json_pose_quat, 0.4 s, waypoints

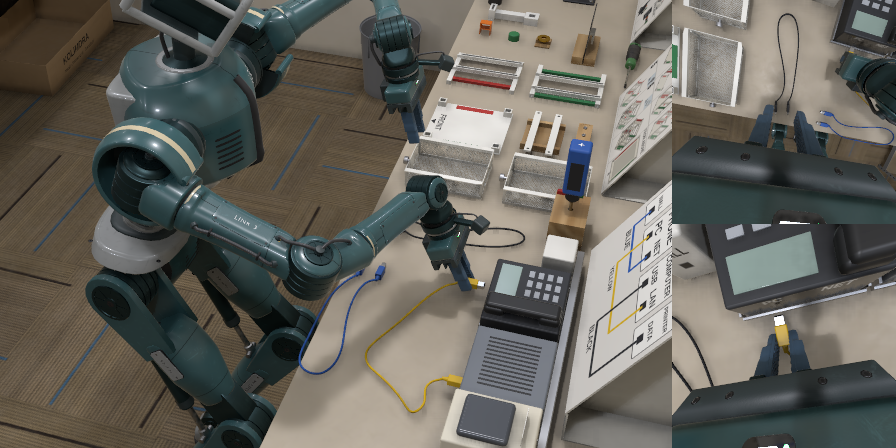R 555 32 33, 42 -1 -91, -1 -100 0, 15. L 404 201 233, 25 0 -97, 0 -100 0, 30. Base. Camera 753 -1365 1293, -24 74 -63, 95 31 0
{"right": {"position": [0.555, 0.032, 0.033], "rotation": [0.002, 0.976, -0.004, 0.216], "gripper": 0.015}, "left": {"position": [0.404, 0.201, 0.233], "rotation": [0.002, 0.992, -0.001, 0.128], "gripper": 0.030}, "base": [0.000, 0.000, 0.000]}

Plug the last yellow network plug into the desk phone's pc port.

{"right": {"position": [0.570, 0.032, 0.034], "gripper": 0.000}, "left": {"position": [0.404, 0.200, 0.233], "rotation": [0.002, 0.992, -0.001, 0.129]}}
